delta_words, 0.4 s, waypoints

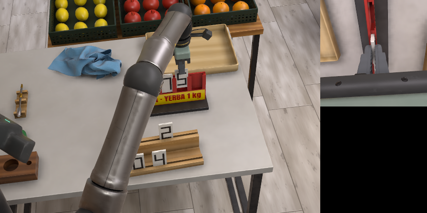R 6 1187 1256, 1 100 0, 11 0 -99, 5. Camera 1356, -4 74 68, 100 6 0

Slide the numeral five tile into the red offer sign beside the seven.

R right 1 down 16 cw 1 close 5
